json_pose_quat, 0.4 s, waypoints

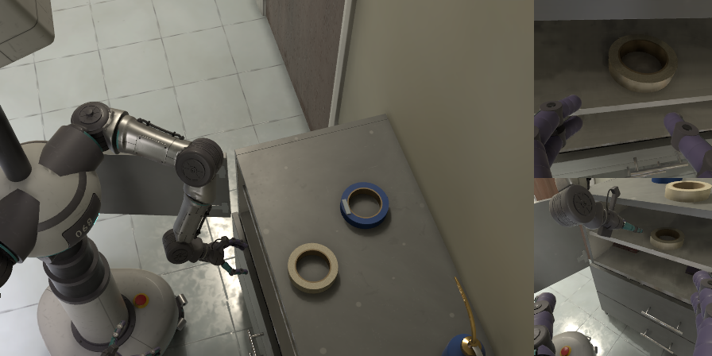R 304 -119 850, 16 93 -32, 99 -17 2, 83, tips 0 -50 96, 8 49 97, -8 49 97. L 378 182 747, 71 46 -53, 55 -84 0, 52, tips 0 32 96, 8 -31 97, -8 -31 97. Camera 775 -437 2358, -24 45 -86, 88 48 0
{"right": {"position": [0.304, -0.119, 0.850], "rotation": [0.371, -0.616, -0.528, -0.452], "gripper": 0.083, "thumb": [0.000, -0.050, 0.096], "index": [0.008, 0.049, 0.097], "middle": [-0.008, 0.049, 0.097]}, "left": {"position": [0.378, 0.182, 0.747], "rotation": [0.137, -0.839, -0.251, -0.463], "gripper": 0.052, "thumb": [0.000, 0.032, 0.096], "index": [0.008, -0.031, 0.097], "middle": [-0.008, -0.031, 0.097]}}

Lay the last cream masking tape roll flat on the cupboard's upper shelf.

{"left": {"position": [0.399, 0.181, 0.831], "rotation": [0.121, -0.871, -0.260, -0.399], "gripper": 0.053, "thumb": [0.000, 0.033, 0.096]}}
